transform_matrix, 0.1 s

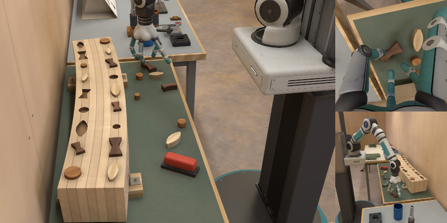R 431 -405 61, 0 0 -100, 90 44 0, 51, tips 0 -34 146, 111 -36 131, 20 27 146, -19 27 146, -111 -36 131. Base. Camera 581 1144 826, -13 -82 -56, -99 15 0
matrix: -0.442 0.897 -0.002 0.431 0.897 0.442 0.001 -0.405 0.002 -0.001 -1.000 0.061; gripper: 0.051; thumb: 0.000 -0.034 0.146; index: 0.111 -0.036 0.131; middle: 0.020 0.027 0.146; ring: -0.019 0.027 0.146; little: -0.111 -0.036 0.131
base: 0.000 0.000 0.000

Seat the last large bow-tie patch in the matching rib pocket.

matrix: -0.441 0.897 -0.002 0.429 0.897 0.441 -0.003 -0.405 -0.002 -0.003 -1.000 0.048; index: 0.114 -0.038 0.127; ring: -0.020 0.028 0.146; little: -0.112 -0.037 0.130
